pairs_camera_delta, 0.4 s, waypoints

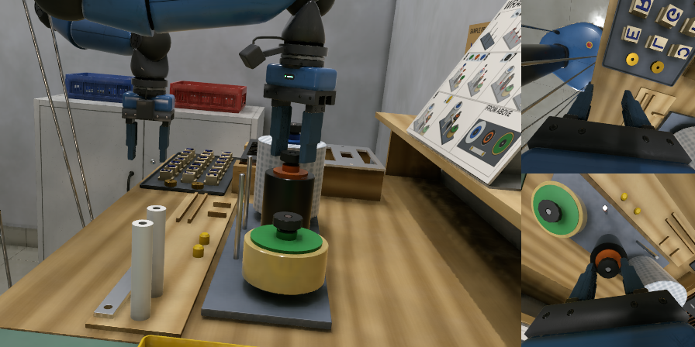R 48 -34 728, -8 97 24, -72 -22 65, 44. L -230 -39 1002, -9 97 24, 100 8 5, 52. Base. Camera 303, 8 -97 -24

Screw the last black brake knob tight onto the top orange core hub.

R: position x=+0 y=+0 z=+0 rotation rx=+3.9 ry=-46.6 rz=-11.5 | L: position x=+0 y=+0 z=+0 rotation rx=+0.0 ry=+0.1 rz=+0.1 | base forward=+0 left=-1 turn_left=+0.0
